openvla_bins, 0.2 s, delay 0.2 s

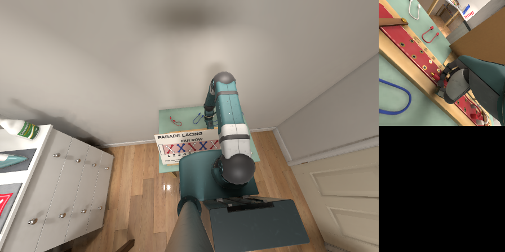R 155 51 1035, -9 47 88, 17 88 -45, 0, tips 19 38 106, 21 52 107, 6 44 72. Base. Head -6 63. Camera 965, 0 -45 -89

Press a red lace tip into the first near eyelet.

128 126 124 128 128 128 0 128 128 128 128 128 128 128 128 127 128 128 128 128 128
